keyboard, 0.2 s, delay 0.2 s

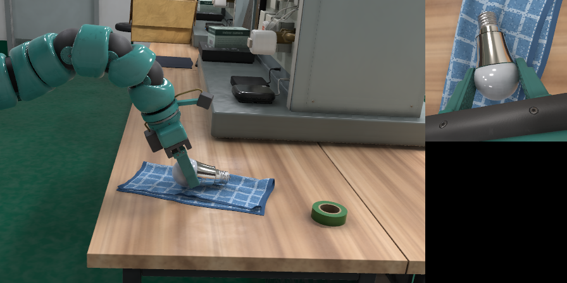R -18 387 891, 41 90 13, 25 3 -97, 55. Camera 421, 2 34 94, 100 -7 0

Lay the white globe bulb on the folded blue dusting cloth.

> f2 x4
